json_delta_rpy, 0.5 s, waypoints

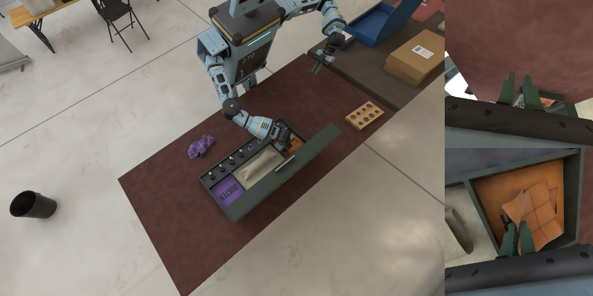R 588 -163 848, 0 32 -95, 0 95 32, 7. L 345 316 970, 0 -50 -87, 100 0 0, 16. Base. Camera 887 -754 2036, -40 21 -89, 60 79 -9

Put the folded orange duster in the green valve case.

{"right": {"position": {"x": 1.9, "y": -3.9, "z": -11.4}, "grip": 0.07}, "left": {"position": {"x": -0.1, "y": -0.1, "z": 0.1}}, "base": {"forward": 0.0, "left": 0.2, "turn_left": 0.0}}
